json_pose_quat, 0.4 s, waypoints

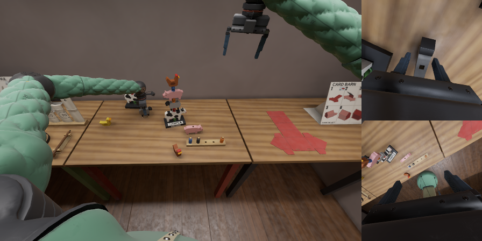R 762 -28 545, 0 0 -100, 0 -100 0, 110. L 835 531 42, 0 0 -100, -85 -52 0, 56. Base. Camera 145 29 740, 68 21 -70, 30 -96 0
{"right": {"position": [0.762, -0.028, 0.545], "rotation": [0.001, 1.000, 0.000, -0.001], "gripper": 0.110}, "left": {"position": [0.835, 0.531, 0.042], "rotation": [0.000, -0.872, 0.490, -0.002], "gripper": 0.056}, "base": [0.000, 0.000, 0.000]}

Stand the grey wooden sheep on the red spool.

{"left": {"position": [0.835, 0.531, 0.041], "gripper": 0.008}}
